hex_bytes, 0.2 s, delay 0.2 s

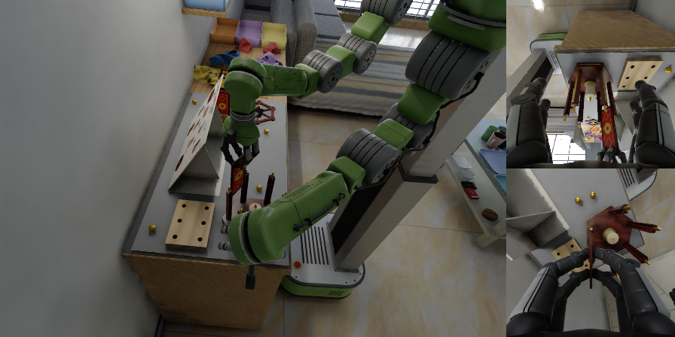R 6 556 538, -1 100 1, 84 1 -55, 0, tips 19 -5 146, 18 8 146, -18 7 146, -18 -6 145. L 49 610 314, 4 91 42, -99 0 11, 126, tips 18 74 147, 18 -74 147, -18 -74 147, -18 74 147. Base. Camera 1645, 6 74 67, 100 -8 0

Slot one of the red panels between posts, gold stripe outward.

7F380283A800800800FFF800800800800800800800800800800800800800800800800800800000800800800800800800800800800800800800800800800
